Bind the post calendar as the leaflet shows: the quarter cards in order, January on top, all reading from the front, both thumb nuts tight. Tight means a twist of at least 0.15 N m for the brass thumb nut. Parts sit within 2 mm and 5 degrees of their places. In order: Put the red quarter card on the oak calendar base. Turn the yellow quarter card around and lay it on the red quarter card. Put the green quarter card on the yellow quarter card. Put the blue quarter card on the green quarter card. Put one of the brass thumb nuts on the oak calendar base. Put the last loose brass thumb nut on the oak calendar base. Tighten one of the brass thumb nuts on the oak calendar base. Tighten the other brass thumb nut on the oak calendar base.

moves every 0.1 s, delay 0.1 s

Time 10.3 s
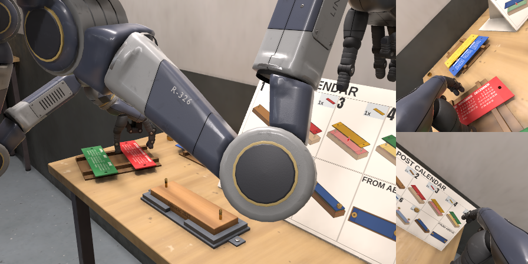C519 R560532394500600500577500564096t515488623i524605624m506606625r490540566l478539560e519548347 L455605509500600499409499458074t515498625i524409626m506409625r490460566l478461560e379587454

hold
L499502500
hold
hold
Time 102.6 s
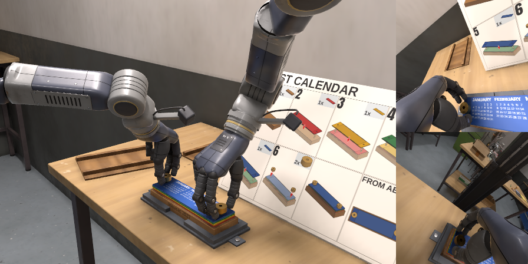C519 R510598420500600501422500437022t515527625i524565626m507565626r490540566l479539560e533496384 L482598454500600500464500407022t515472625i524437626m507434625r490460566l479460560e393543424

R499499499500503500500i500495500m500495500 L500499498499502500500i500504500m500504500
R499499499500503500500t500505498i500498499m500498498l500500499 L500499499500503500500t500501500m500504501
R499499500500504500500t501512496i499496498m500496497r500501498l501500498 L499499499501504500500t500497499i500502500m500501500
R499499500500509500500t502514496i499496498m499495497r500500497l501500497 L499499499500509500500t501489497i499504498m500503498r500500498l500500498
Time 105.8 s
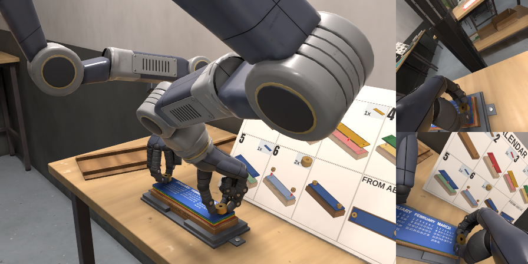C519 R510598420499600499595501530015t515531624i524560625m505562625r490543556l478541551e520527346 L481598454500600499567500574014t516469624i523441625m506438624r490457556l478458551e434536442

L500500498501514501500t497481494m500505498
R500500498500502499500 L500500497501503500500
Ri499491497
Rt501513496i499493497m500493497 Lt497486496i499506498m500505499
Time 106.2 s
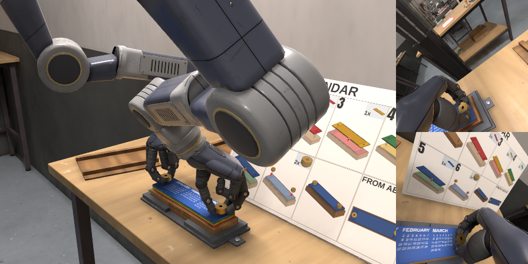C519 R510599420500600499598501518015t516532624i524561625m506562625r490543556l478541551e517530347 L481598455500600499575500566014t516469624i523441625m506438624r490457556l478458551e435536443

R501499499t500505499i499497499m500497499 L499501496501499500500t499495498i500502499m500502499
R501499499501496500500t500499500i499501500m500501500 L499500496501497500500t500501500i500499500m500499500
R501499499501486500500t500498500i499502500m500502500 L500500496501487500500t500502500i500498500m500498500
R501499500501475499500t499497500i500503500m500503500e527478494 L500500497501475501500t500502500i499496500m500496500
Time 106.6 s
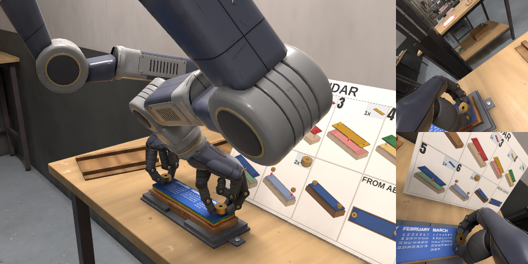C519 R510598420499600499596501527018t516530624i523563625m506564625r490543556l478541551e519528345 L481598454501600500569500572019t517472624i524439625m506437624r490457556l478458551e434536442

R501499500501461499500t499496500i500504500m500504500 L499500498501461501500t499503500i499496500m500495500
R500499500500450500500t499494500i500506500m500505500r500499502l501498502 L499501499500450500500t498504500i500492500r500500503l500500502
R499499499500445500500t499495500r500498506l500498505e543444500 L499501500500445500500t498504500m500497501r500503506l501502505
R497499499500443500500t500497500i500503500m501502500r500498504 L498500500501444500500t499503500r500501504l500501503
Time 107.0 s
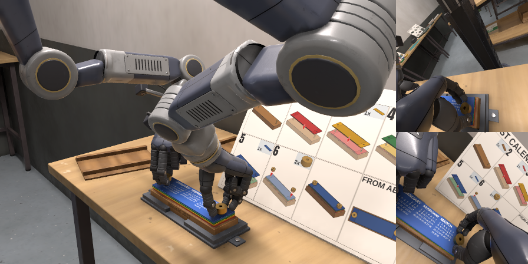C519 R511599420501600499548500588030t515524624i523569625m506569625r490541560l478539554e536509343 L481598453500600500496500600030t515477624i523431625m506431625r490459560l479459554e426540438

R497499500500443500500r500497504 L498500499501444500500t500501500r500502506l501502505
R497498500500443501500t500501500r500498504l501500502 L498500499500444499500t500499500m501499500r500501505l500501504
R498498499500443501500 L498500500500444499500
R499498499500444501500l501500502 L498499501501445500500
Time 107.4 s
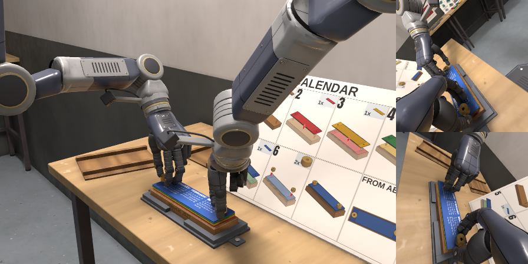C519 R510598420501600500466500594030t515524624i523569625m507569625r490539564l479539557e545490351 L481598453499600500422499563031t515476624i524430625m507430625r490460565l478461559e406544427

R499499499500447500500r500501502l500500502e501488524 L499499500501449500500r500500501
R500499500500451500500 L500499499500453499500l501500501
R500500499500456500500l500500502e496504522 L500500499501456499500
R500499500500461501500e494512516 L500500498501461499500
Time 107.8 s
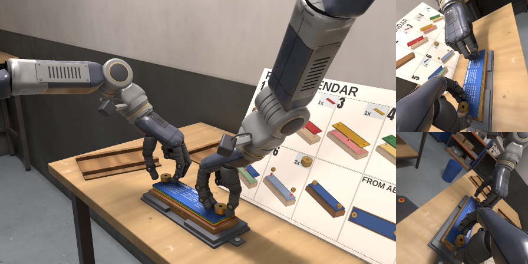C519 R510598420501600501413500549030t515524624i523569625m507569625r490540566l479539559e545487361 L481598453499600500400499498031t515476624i524430625m507430625r490460566l479461560e388541421

R500499500499464500500e492518511 L500499498501464499500
R500500499499466500500 L500499499501465500500
R500500498499466500500e490512523 L500500499500466500500
R499499500500465500500e489511524 L500500499500465500500
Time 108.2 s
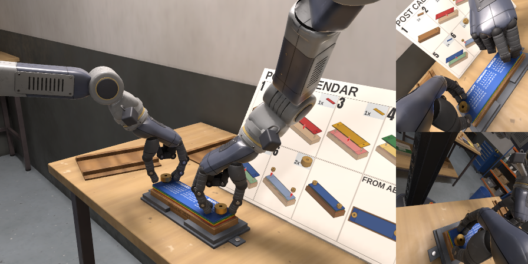C519 R510598420500600501400500498030t515524624i523569625m507569625r490540566l479539559e541493368 L482598452499600499414499448031t515476624i524430625m507430625r490460566l479461560e384540419

R498500500500465500500 L500500500500464500500
R499500500500462500500 L500499501501461500500
R500500500500458499500 L500499502501457500500
R499500500499466499500e484502528 L500499502501465499500
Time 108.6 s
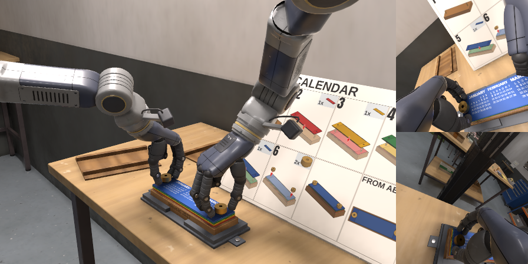C519 R510598420500600501418501442030t515524624i523569625m507569625r490540566l479539559e535495382 L482598453500600500458500409031t515476624i524430625m507430625r490460566l479461560e390542423

R499499500499484500500 L500499501500483499500
R499499499500496500500
L499499498500500501500
hold
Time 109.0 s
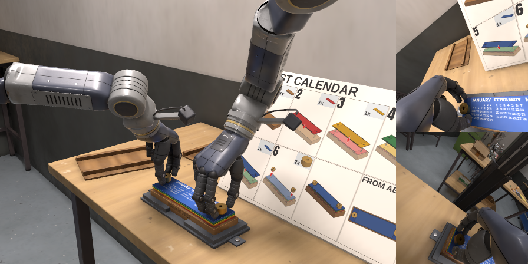C519 R510598420500600501423500436030t515524624i523569625m507569625r490540566l479539559e533495385 L482598453500600500466500406031t515476624i524430625m507430625r490460566l479461560e393543425

hold
R499500500500502500500t500504500i500496500m500495500 L499500499500501500500t500496500i500504500m500505500
R500499500 L499500499500502500500
R500499500500503500500t500504500m500495500 L499500499500502500500t500496500m500505500
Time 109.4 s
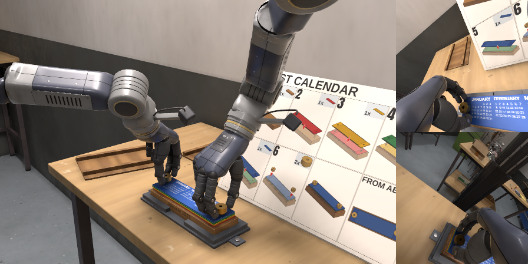C519 R510598420500600501422500438023t515527624i523566625m507565625r490540566l479539559e533495385 L482598453499600500464500407024t515473624i524434625m507434625r490460566l479461560e393543425

R500499499500503500500t500503500i500496500m500495500 L499500499500503500500t500496500i500504500m500505500
R499500499500503500500t500503500i500496500 L499499499500504500500t500496500i500504500
R499500500500506500500t500504500m499500500 L499499499500506500500t500496500i500504500m500501500
R500500499500514500500t500505499i500500499m500498499 L499500499500513500500t500498499i500499500m499502499
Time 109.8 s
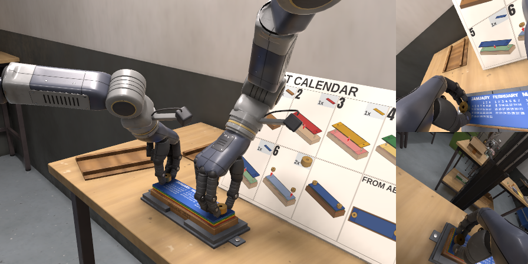C519 R510598420500600500417500445019t515529624i523563625m506564626r490540566l479539559e534496384 L482598453499600500456499410019t515470625i524437625m507436626r490460566l479461560e392542424

R499500499500522500500t501510497i500497499m500494497r500500497l500500497 L499500499500521499500t500492497i499502499m499506497r500500498l500500498
R498500498500529500500t501512496i499495498m500492496l501500497 L499500498500529499500t501487496i499504498m499508497r500500497
R499499498500534500500t501508497i499497499m499494497r500500497 L499500498500535500500m500507497l501500497
R499499498500536500500t501511497i499496499m499492497r500500497l501501498 L500499498500537500500t500488497i500505499m500508497r500500497l501500497
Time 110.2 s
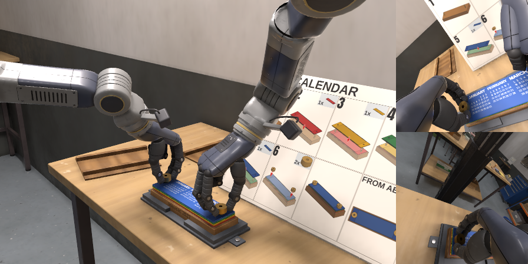C519 R510598420500600500402500481017t515530624i523562624m506563625r490540563l479539557e539496373 L482598453499600500425499434016t516468624i523438624m505437625r490460564l479461558e385540419

R499500499500536500500t502512497l501500498 L500499498500536500500t500486496i499506499m500509497r500500497
R498499499501535500500r500500497l500500498 L499499498500536500500t500484495i499507498m500510496l500500498
R499499499501535500500r500500497l500500498 L499499498500536500500t500483494r500500497l500500498
R499500500500536500500l500500498 L499500499500537500500l500500498
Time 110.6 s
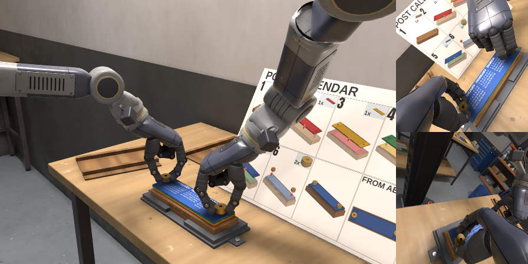C519 R510598420500600500409500541016t515531624i523562625m506563625r491540559l479540554e542496358 L481598453498600500401498488015t516468624i523439624m506438625r490460560l479461554e385540420

R499500500500538500500r500501498l500501498 L499500499500539499500r500499497l500499498
R499500500501540500500l500501498 L500500498499540499500
R499500500500543500500r499501498 L500500498499544500500
R499499501500546500500t501515496i500495499m500491497r499501499l500501499 L499500498500547500500t500484495i499505499m500509497r500499498l500499498
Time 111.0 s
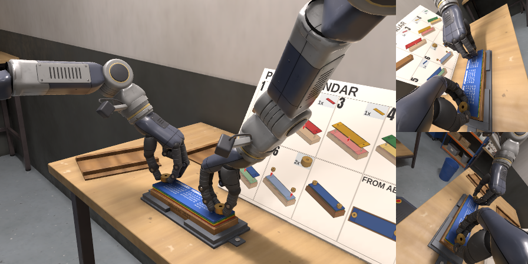C519 R510598420500600499451500587016t515531624i523561624m506562625r490541557l479541552e545492350 L481598453499600501413499549015t515469624i523439624m506438625r490459558l479460553e396543424

R499499501501538500500t501517494i499494498l500501499e504484517 L499500498500539500500t500482494
R500499500501525499500t502519494m500490496r500502499e500497507 L499499499499525500500
R500500500500517499500 L499499498499517500500r499499499
R500500500500514499500t502517494e499505498 L499500498500516501500r499498499l500499500
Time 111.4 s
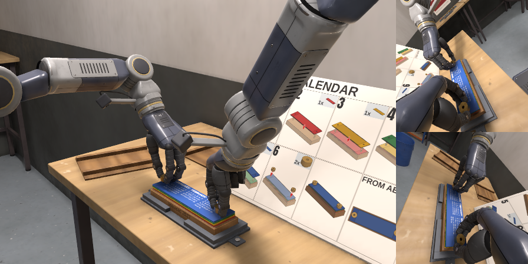C519 R510598420500600500486500599016t515531624i523561624m507562625r490543556l478542551e545488354 L481598453501600500437501578015t515469624i523439625m506439625r490458556l478459551e408543428

R500499499500514499500t501512496i500497499m499493497 L500500498501516501500
R500500500500515500500 L500500498501515501500
R500500500500515500500e497509496 L499500498500515500500
R500499500500521500500t501513496m500492497e493521484 L499500498500521500500
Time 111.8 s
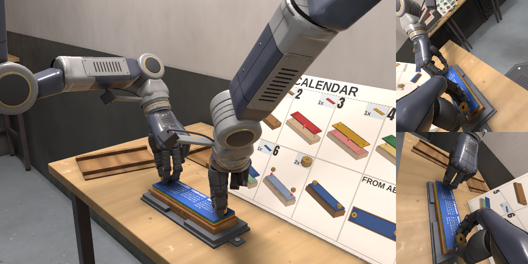C519 R510598420500600500510500599016t516530624i524561624m506562625r490543556l478542551e544492352 L481598453501600500458500591015t515469624i523439625m505439625r490457556l478458551e414543431

R501500500500537500500e483542472 L500500498501537501500
R501500500500550499500t500515496i499496499 L500501498501551501500
R501500500500555499500t501517495i499495499m499492497e464558489 L499501498500556501500
R502500500500556500500t501519494m499490496 L499501498500556501500
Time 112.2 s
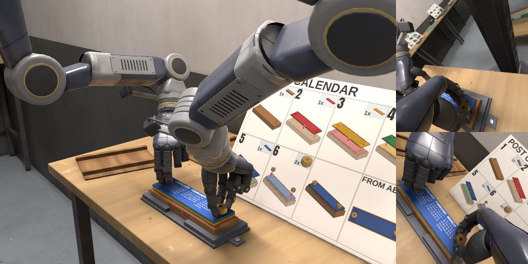C519 R510598420500600500575501567016t515530624i523561624m506562625r490543556l478542551e534513343 L481598454501600500530500595015t517470624i523440625m506440625r490457556l478458551e427539439

R502500501500556499500e451552509 L499501498501556501500
R502500499500547499500 L499501498501548501500t497481494m500506497
R501500498500526499500 L499501499501526501500
L499501498501508501500
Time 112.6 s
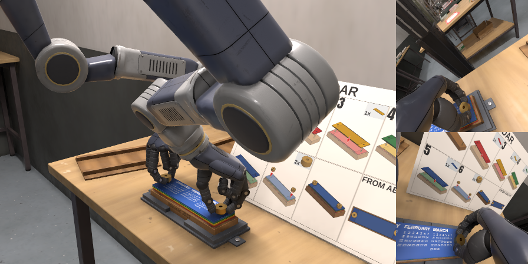C519 R510599420499600499598501518016t515530624i523560625m506561625r490543556l478542551e517529346 L481598454501600500575500566015t516469624i523439625m506439625r490457556l478458551e435535443

hold
hold
R501500499500499499500t501512497i500497499m500495498 L498500498501499500500t498489497i500503499m500504498
R501500499500496499500t500502500i500499500m500499500 L498500498501496500500t500498500i500501500m500501500
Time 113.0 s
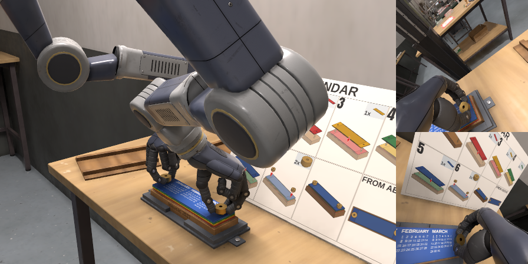C519 R510599420500600499598500518016t515530624i523560625m506561625r490543556l478542551e516530346 L481598454501600500575500566015t516470624i523439625m506439625r490457556l478458551e435535443

R501500499501485500500t500499500i500501500m500501500 L498500498501486501500t500501500i500499500m500499500
R500500500501473500500t500498500i500503500m500503500e528478492 L498500498501474501500t500502500i500497500m500497500
R499500499500459500500t499497500i500504500m500504500 L498501499501460500500t500502499i500496500m500496500
R499500499500449500500t499496499i500506500m500507500r500499501l500499501e545451495 L498501499500449500500t500503499i500494500m500493500r500501501l500501501
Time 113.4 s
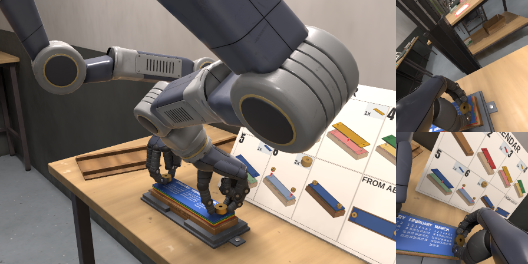C519 R511599420500600500584500554022t516526625i524563625m506564625r490543556l478542551e527521343 L481598453500600500546499589022t516474624i523436625m506437625r490457556l478458551e431538441

R497499499500444500500i500506500r500498504 L498500500500444500500t500503499m500494500r500501502l500500503
R496499499500442500500t499497500i500505501r500499504l501498505e536443509 L497499500501443500500t500503500i500496500r500502506l500501504
R496499498500442501500t500500501r500499507l501499504e529444517 L497499500501443500500t499501500r500501504l501502506
R497499498500443501500l501498504e520453522 L498500500500444500500r501503504l501502503
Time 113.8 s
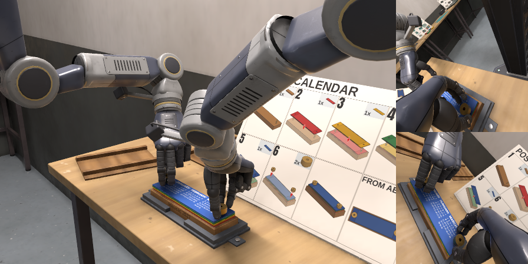C519 R511599421501600500506500600032t515523625i524570626m506569625r490541562l479540555e542497347 L481598453499600500454499589031t515477624i523431625m506431625r490459561l478460556e416543432

R498499498500443501500t500501500r500499505l500499504 L499500500500444500500m501499500r501502503l501501502
R498500497499443500500r500500502l500500504 L499500500501444500500r500501503l500500502
R498500496499447500500r500500502 L499500500501448499500
R498499497499452501500 L500500500501453499500
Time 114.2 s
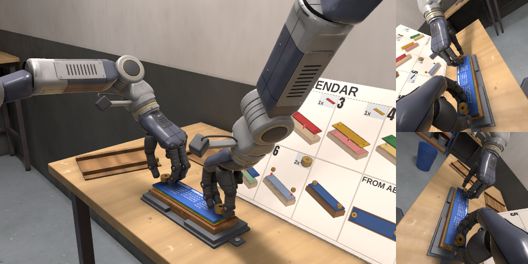C519 R510599420501600501432500573031t515523624i524570626m506569625r490540566l479539559e545487357 L481598453499600500404499528031t515477624i523431625m507430625r490461564l478460558e395543423

R499499498500457501500e495508519 L500500500501457499500r500499502
R500499499500461501500e493516512 L500499499501461499500
R500500498499464500500e492517513 L500499498500464500500l501501501
R500500498499465499500 L500500499500465500500
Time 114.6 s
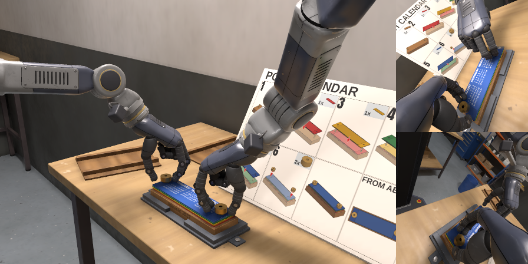C519 R510599420500600501403500523031t515523624i524570626m506569625r490540566l479539560e543492363 L481598452498600499404498471032t515477624i523431625m507430625r490460566l478461559e384540420

R500500499500465500500e490511524 L500500499501465499500
R499499500500466500500 L500499500501465499500
R499499499499465500500 L500500500500464500500
R499499500499461500500 L500500501500461500500
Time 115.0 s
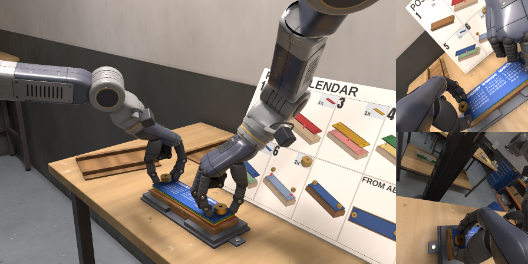C519 R510599420500600501403500476031t515523624i524570626m506569625r490540566l479539560e538495375 L482598452499600499428499431032t515477624i523431625m507430625r490460566l479461560e385540420

R499500500500458500500 L500499501501457500500
R499500500500468499500e485504525 L500498501501467500500
R500500500500485499500 L500498501500485500500
L499500499500496500500
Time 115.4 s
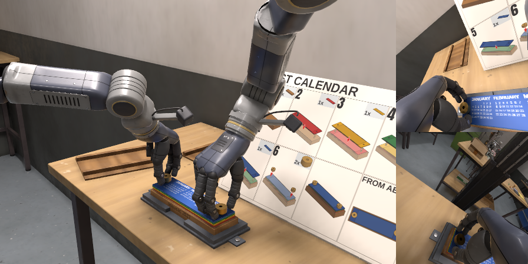C519 R510599420500600501423500436031t515523624i524570626m506569625r490540566l479539560e532496385 L482598454500600499466499406032t515477624i523431625m507430625r490460566l479461560e393542425

hold
hold
hold
R499499500
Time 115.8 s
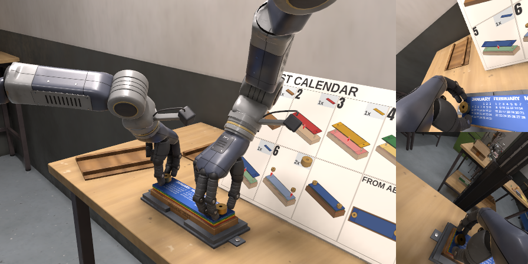C519 R510599420500600501423500436031t515523624i524570626m506569625r490540566l479539560e532496386 L482598453500600500466500406032t515477624i523431625m507430625r490460566l479461560e393542425

hold
L499500500
hold
L499500499
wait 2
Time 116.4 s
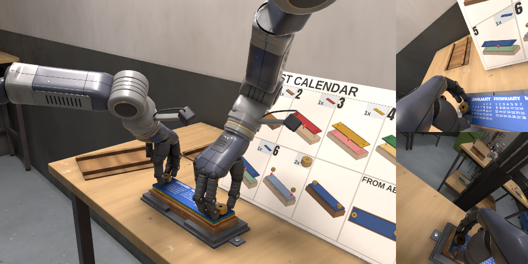C519 R510599420500600501423500436031t515523624i524570626m506569625r490540566l479539560e532495386 L482598453500600500466500406032t515477624i523431625m507430625r490460566l479461560e393542425

R499499499500501500500t500505500i500494500m500495500 L500500500500501500500t500497500i500503500m500504500
R499499499500502500500 L500500500500502500500t500491500
R499499499500503500500t500505500i500494500 L500499500500503500500i500503500m500504500
R499499499500503500500t500504500i500496500m500495500 L499499500500503500500t500497500i500503500m500504500
R499499499500504500500t500504500 L499499500500503500500t500503500i500503500m500504500
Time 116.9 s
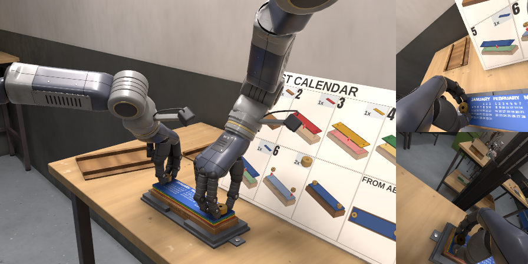C519 R510598420500600500421500439020t515528624i524563626m506564625r490540566l479539560e533495385 L482598453500600500462500407021t515471624i523434625m507434625r490460566l479461560e393542424

R499499499500506500500t500504499i500497499m500499499 L500499500500505500500i500503500m500504500
R499499500500513500500t501511497i499495498m500496498r500500497l500500498 L500499499500513500500i500503500
R499500499500522500500t502518494i499492497m500493496 L499499498500522500500t500495499i501500500
R498499499500529500500t502515495i499493498r500500497l501500497 L498500498499530500500t501487497i500503499m499504498r500500498l500500498
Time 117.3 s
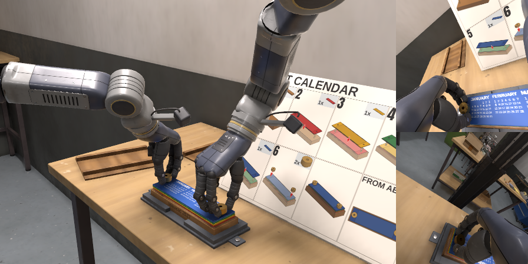C519 R510598420500600500412500452017t515530624i524561625m506563625r490540565l478539559e536496380 L483598453499600500449499414021t515474624i523437625m507437625r490460566l479461560e389541422

R498499499500534500500t502513496m499493498r500500497l501501497 L498500497499535499500t502481495i499506498m499507497r500500497l501500497
R498499499500537500500r500500497 L498499498500537499500t501485496
R499499499501536500500r500500497l500500498 L499499498501536499500t501485495i499506498m500509496r500500497l501499497
R499499499501535500500m500495498r500500497l500500498 L500499499501535500500r500500497
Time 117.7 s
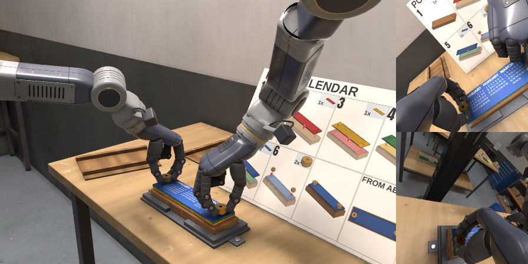C519 R510598420500600500400500502016t515530624i524560625m506562625r490540561l479540555e541496365 L482598453499600499413499451015t516468623i523438625m505437625r490460563l479461557e384540419

R499499500500535500500l500500498 L499499499500535500500t500484495i499507498m500510496l500500498
R499499500500536500500r500501497l500501498 L499500499499537500500r500500497l500500498
R499500499501538500500 L499499498500539499500
R499500499501540500500m500494498l500501498 L499499498500541499500t499486496i499506498m500509497r500499497l500499498
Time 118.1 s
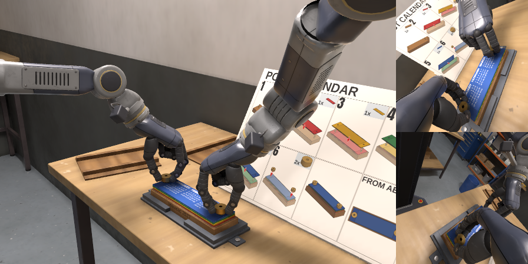C519 R510598420500600500416500554016t515530624i524560625m506562625r490541558l479541553e543495352 L481598453499600500400499502015t516468623i524439624m505438625r490460560l479460554e389541421

R499500500500544500500r499501499 L499500499500545500500t499483495i499507498l500499498
R499500501500547500500t503516495i498493497m500493497 L499500499499548500500i499506498
R499499501501538500500t503518494i498492497m500492496r499501499e504485517 L499500499499540500500r499499498
R500499500500525499500t503519494i498491497m500491496r500501499e501496507 L499500500500527500500t500482494l500499499
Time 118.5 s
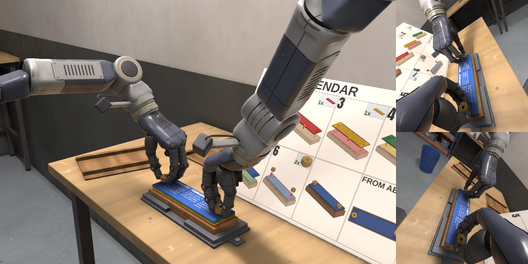C519 R510599420499600501472499596015t514530624i523559625m506562625r490542557l478541551e545488353 L481598453500600500427500568015t515469624i523440624m505439625r490459557l479459552e405543427

R500500500499518499500 L499500499500519500500
R500500499500516499500t503517495i499492497m500493497r500501499e498507498 L498500498500517500500r500498499
R500499499500516499500t502512497i499494498m500495498 L498501498500517501500
R500499499500517500500 L499501499500516501500
